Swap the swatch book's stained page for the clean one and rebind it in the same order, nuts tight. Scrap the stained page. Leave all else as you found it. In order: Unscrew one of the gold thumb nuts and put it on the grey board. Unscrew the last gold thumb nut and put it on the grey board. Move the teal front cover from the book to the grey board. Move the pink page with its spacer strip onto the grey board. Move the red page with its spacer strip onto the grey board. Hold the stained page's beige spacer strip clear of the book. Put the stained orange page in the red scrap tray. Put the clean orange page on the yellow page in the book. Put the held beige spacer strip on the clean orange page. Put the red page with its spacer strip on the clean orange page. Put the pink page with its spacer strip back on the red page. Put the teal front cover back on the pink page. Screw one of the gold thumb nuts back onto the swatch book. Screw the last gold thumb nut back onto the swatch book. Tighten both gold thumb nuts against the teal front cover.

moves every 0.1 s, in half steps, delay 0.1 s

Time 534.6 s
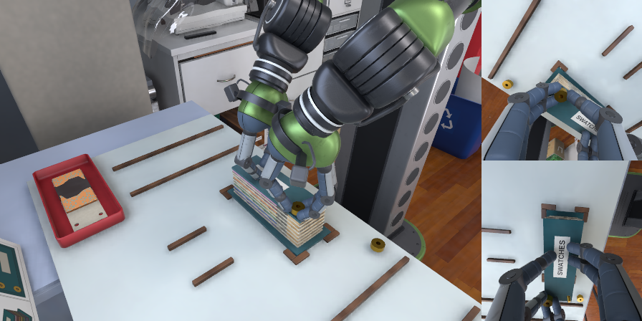C537 R510585365500600500569500572015t500483644i512516646m488516646e534495457 L521585341500600500406500533008t500515645i512491646m488489646e596501393

L501498501500528500500
L501498501500528500500
L501496501500528500500
L501496501500528500500
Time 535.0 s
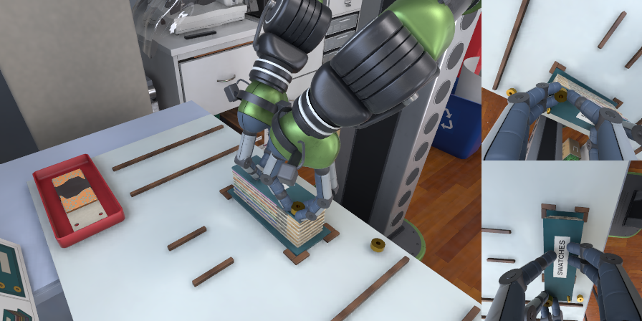C537 R510585365500600500569500572015t500483644i512516646m488516646e534495457 L521585341500600500413500549008t500515645i512491646m488489646e594500391

L501498501500528500500
L501496501500528500500
L501496501500528500500
L501496501500528500500
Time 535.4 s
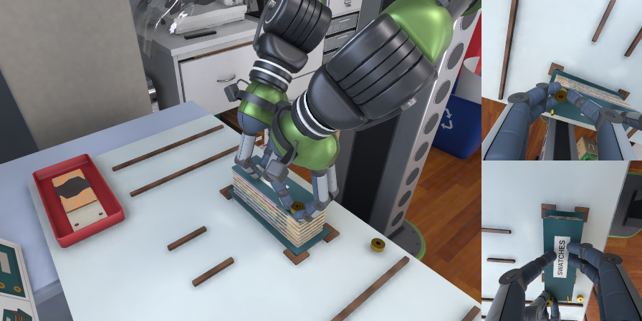C537 R510585365500600500569500572015t500483644i512516646m488516646e534495457 L521585341500600500422500563008t500515645i512491646m488489646e592500389

L501496501500528500500
L501496501500528500500
L501496501500528500500
L501496501500528500500
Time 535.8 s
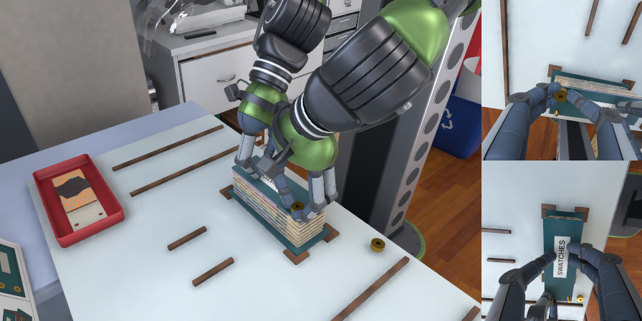C537 R510585365500600500569500572015t500483644i512516646m488516646e534495457 L521585341499600500435500576008t500515645i512491646m488489646e590499386

L501496501500528500500
L501496501500528500500
L501496501500528500500
L501496501500528500500
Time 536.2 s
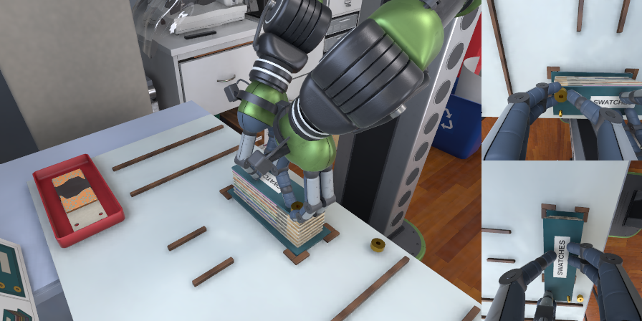C537 R510585365500600500569500572015t500483644i512516646m488516646e534495457 L521585341499600500449500586008t500515645i512491646m488489646e587498384

L501496501501528499500
L501496501500528500500
L501496501500528500500
L501496501500528500500
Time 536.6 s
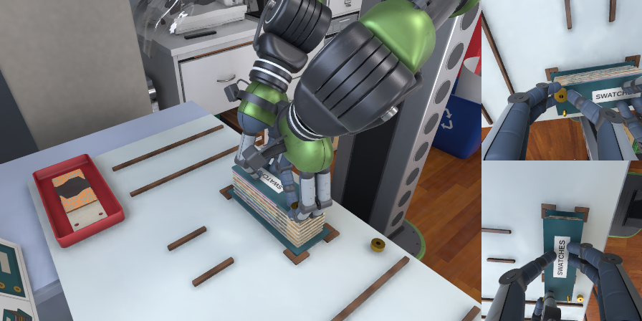C537 R510585365500600500569500572015t500483644i512516646m488516646e534495457 L521585341500600500464500593008t500515645i512491646m488489646e585498382

L501496501500528500500
L501496501500528500500
L503496500500528500500
L503496500500528500500t500483493i500514494m500514494
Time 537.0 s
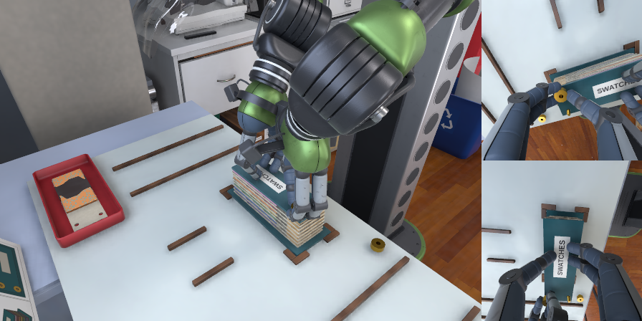C537 R510585365500600500569500572015t500483644i512516646m488516646e534495457 L521585341499600500481500598008t500515645i512491646m488489646e583497380

L501496501500528500500t500482492i500515493
L501496501500528500500t500479490i500516492m500516492
L501496501500528500500t500477489i500518491m500517492
Lt500482492i500514493m500513494
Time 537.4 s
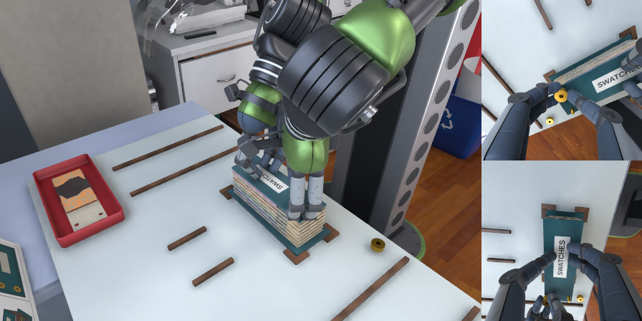C537 R510585365500600500569500572015t500483644i512516646m488516646e534495457 L521585341499600500498500600008t500515645i512491646m488489646e580496379

Lm500514494
Lt500479490i500516492m500516493
Lt500477489i500518491m500517492
hold
hold
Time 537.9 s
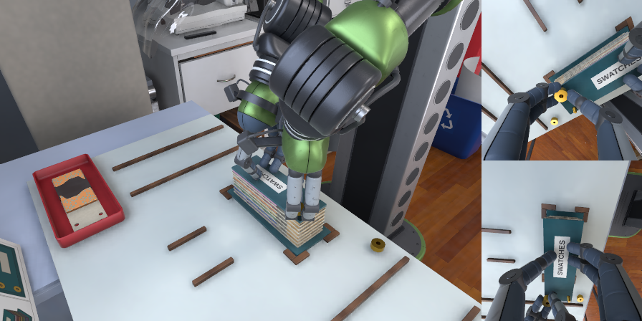C537 R510585365500600500569500572015t500483644i512516646m488516646e534495457 L521585342499600501506500600008t500515645i512491646m488489646e579495378

Lt500483492i500514494m500513494
L501496501500502500500t500494498i500505498m500505498
Lt500501500i500499500m500499500
Lt500502500i500498500m500498500
L501498501t500503500i500497500m500497500
Lt500503500i500496500m500496500
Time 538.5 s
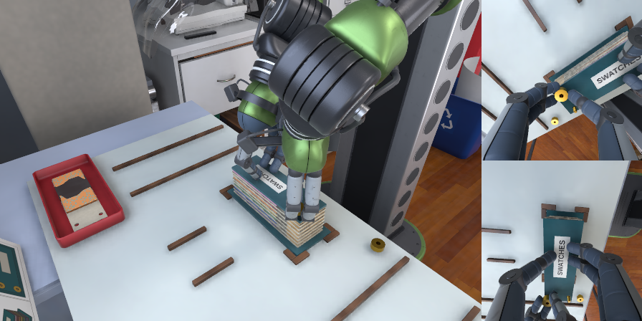C537 R510585365500600500569500572015t500483644i512516646m488516646e534495457 L521584341499600501507500600013t500518645i512488647m488487646e579495378

Lt500506500i500490500m500492500
Lt500504500
Lt500502500i500494500
hold
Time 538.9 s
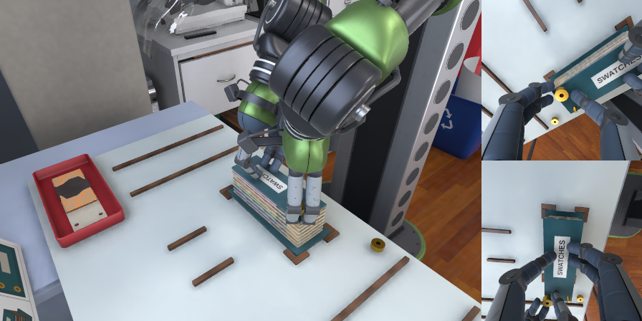C537 R510585365500600500569501572015t500483644i512516646m488516646e534495457 L521584341499600501507499600026t500523645i512480647m488480646e579495378

hold
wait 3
L501498501500460500500
L501500501500422500500
L501500501500394500500
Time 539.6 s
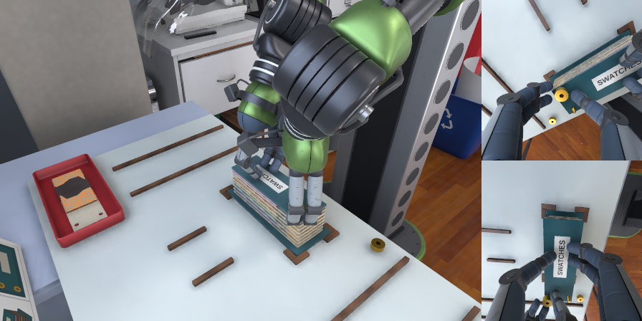C537 R510585365500600500569500572015t500483644i512516646m488516646e534495457 L521584341499600500495500600027t500523645i512479647m488478646e580496378

L500500503500388500500
L500498503500388500500
L503498503500388500500
L503498503499388501500
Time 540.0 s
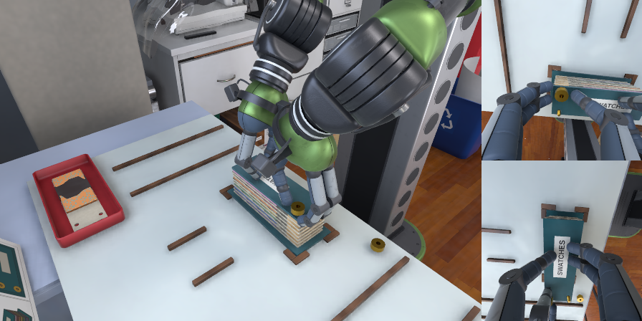C537 R510585365500600500569501572015t500483644i512516646m488516646e534495457 L521585341500600500433500574027t500523645i512479647m488478646e589499385

L501500501499386501500
L500500503499386501500
L500498503499394501500
L500498503497428503500
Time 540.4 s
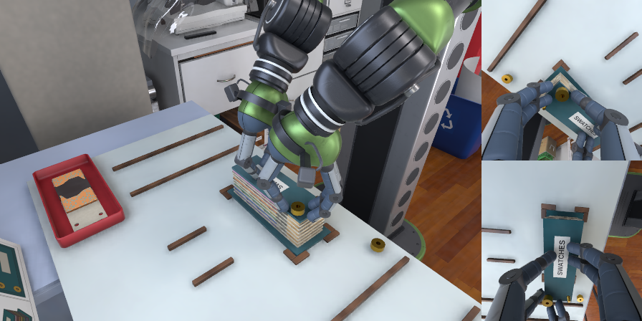C537 R510585365500600500569501572015t500483644i512516646m488516646e534495457 L522585341501600501401500513027t500523645i512479647m488478646e597501394

L499498501497464503500
hold
hold
hold
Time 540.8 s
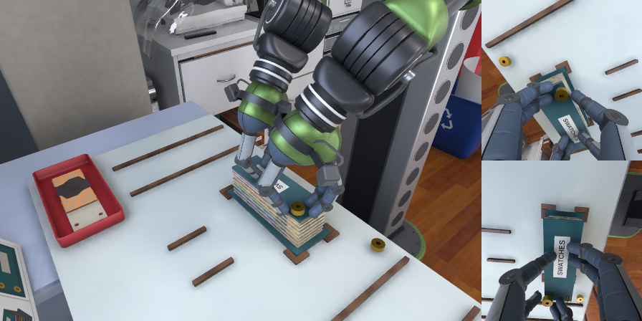C537 R510585365500600500569500572015t500483644i512516646m488516646e534495457 L521585341499600500401499489027t500523645i512479647m488478646e600501398

Lt500496500i500504500m500503500
Li500505500m500504500
Lt500496500i500505500m500504500
Lt500496500i500505500m500504500
Lt500496500i500505500m500504500
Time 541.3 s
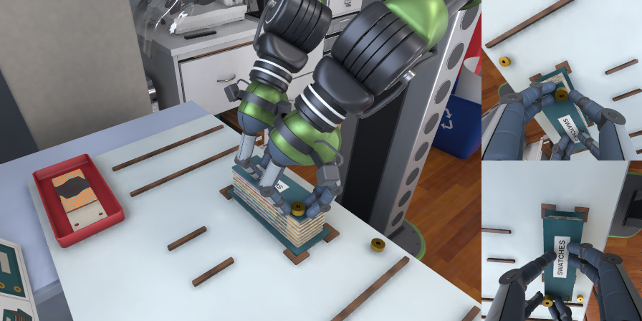C537 R510585365500600500569500572015t500483644i512516646m488516646e534495457 L521585341499600499401499490020t500519645i512483647m488482646e600501398

Lt500501500i500505500m500504500
Lt500501500i500505500m500504500
Li500505500m500504500
Li500500499m500504500
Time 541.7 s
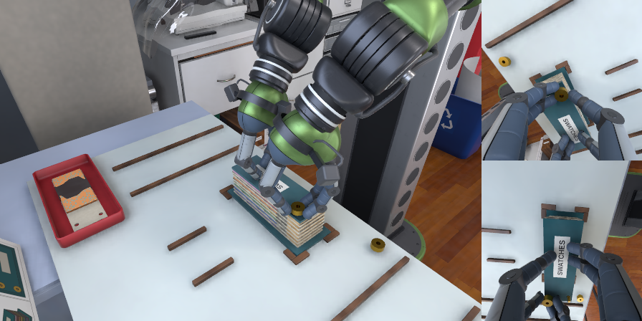C537 R510585365500600500569500572015t500483644i512516646m488516646e534495457 L522585341499600499401499490014t500519646i512488647m488487646e600501398

Li500499499m500505500
Lt500494498i500505498m500503499
Lt500485494i500513496m500509496
Lt500482492i500516494m500512494
Lm500512494
Lm500512494
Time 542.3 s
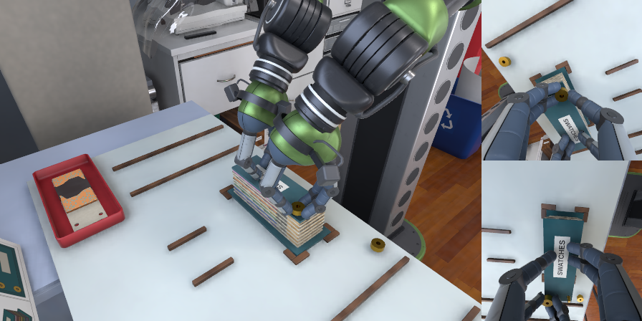C537 R510585365500600500569500572015t500483644i512516646m488516646e534495457 L521585341499600500401499490009t500516645i512490646m488489646e600501398

hold
Lm500512495
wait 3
L500498503500510500500
L500498503500522500500
L500498503500530500500
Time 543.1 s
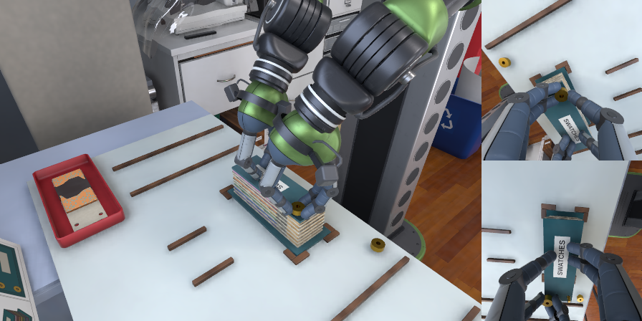C537 R510585365500600500569500572015t500483644i512516646m488516646e534495457 L521585341499600499400499493009t500516644i512490646m488489646e600501398

L501498501500534500500
L501498501500534500500
L501498501500534500500
L500498503500532500500t500483493i500514494m500513494
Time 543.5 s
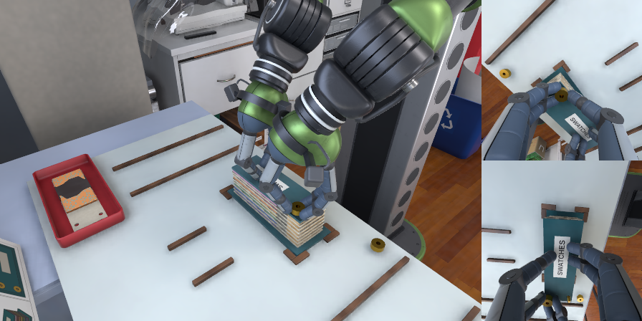C537 R510585365500600500569500572015t500483644i512516646m488516646e534495457 L521585341500600499401500513009t500516644i512490646m488489646e599501396

L500498503500532500500t500485494m500512495
L501498501500532500500
L501498501500534500500
L500498503500534500500
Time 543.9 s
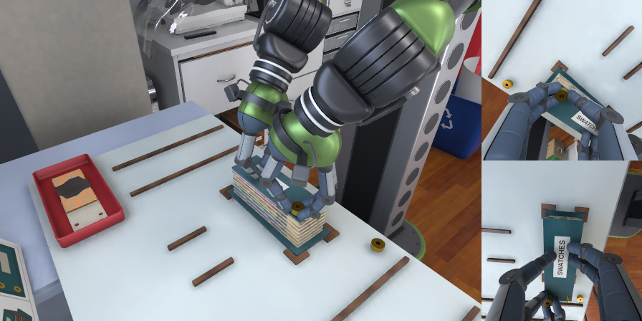C537 R510585365500600500569500572015t500483644i512516646m488516646e534495457 L521585341500600499406500533009t500516644i512491646m488490646e597501394

L500498503500534500500
L501498501501532499500
L501498501503532500500
L500498503501532501500
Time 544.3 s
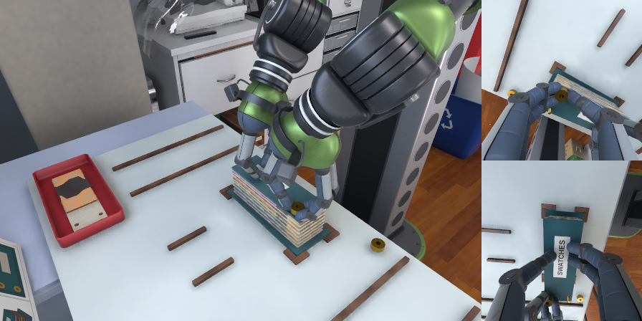C537 R510585365500600500569500572015t500483644i512516646m488516646e534495457 L521585341500600500414500552009t500516644i512491646m488490646e594500391

L500498503500534500500
L500498503500534500500
L500498503500534500500
L500498503500532500500
